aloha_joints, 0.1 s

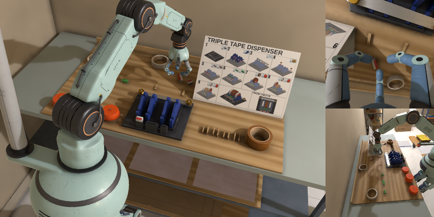R joints 15 43 75 2 55 -92, 570 -155 110, -1 0 -100, 24 97 0, 37, tips 0 -27 132, 23 13 133, -23 13 132. Torso joints 280. Base. Camera -612 -445 1035, 69 21 -69, 32 -95 3
[0.259, 0.758, 1.310, 0.040, 0.952, -1.610, 0.26, 0.000, -0.027, 0.132, 0.023, 0.013, 0.133, -0.023, 0.013, 0.132, 0.280, 0.000, 0.000, 0.000]

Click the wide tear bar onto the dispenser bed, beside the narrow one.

[0.250, 0.801, 1.242, 0.045, 0.973, -1.769, 0.26, 0.000, -0.026, 0.132, 0.023, 0.013, 0.133, -0.023, 0.013, 0.132, 0.280, 0.000, 0.000, 0.000]
